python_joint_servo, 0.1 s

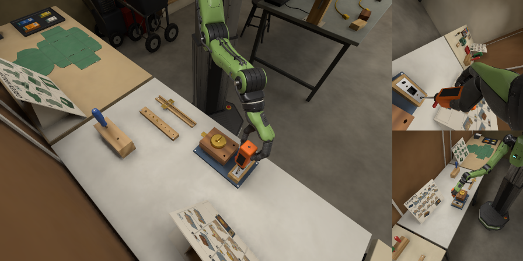R joints 35 3 68 -59 -38, 699 -216 230, 21 -42 -88, 88 47 -1, 35, tips 15 21 124, 21 71 125, 4 71 125, -12 70 122. Torso joints 938. Base. Camera 923 -481 806, -51 18 -84, 32 95 1
arm.servo_j([0.615, 0.054, 1.195, -1.029, -0.667])
arm.gripper.move(0.035)
arm.move_thumb(0.015, 0.021, 0.124)
arm.move_index(0.021, 0.071, 0.125)
arm.move_middle(0.004, 0.071, 0.125)
arm.move_ring(-0.012, 0.070, 0.122)
torso.move(0.938)
base.move(0.000, 0.000, 0.000)

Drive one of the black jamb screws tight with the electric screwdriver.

arm.servo_j([0.615, 0.054, 1.187, -1.024, -0.667])
arm.gripper.move(0.020)
arm.move_thumb(0.017, 0.056, 0.111)
arm.move_index(0.019, 0.051, 0.119)
arm.move_middle(0.005, 0.059, 0.120)
arm.move_ring(-0.011, 0.065, 0.120)
